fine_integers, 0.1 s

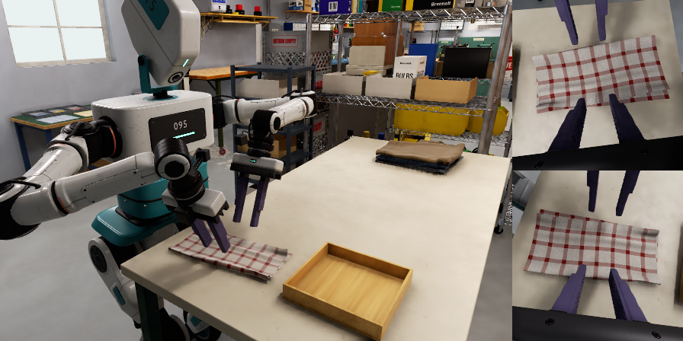R 432 -157 62, -6 42 -91, 99 15 1, 40. L 411 -28 60, 6 -42 -91, -99 -15 0, 40. Base. Camera 965 -660 499, -60 73 -34, 78 63 -2
43198,-15722,6159,-18141,-21118,-4112,4000,41148,-2802,6023,21382,-18353,4737,4024,0,0,0

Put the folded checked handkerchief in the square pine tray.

42989,-16093,6148,-18206,-21094,-4093,4000,41010,-3209,6019,21296,-18424,4694,4023,-7,1,19
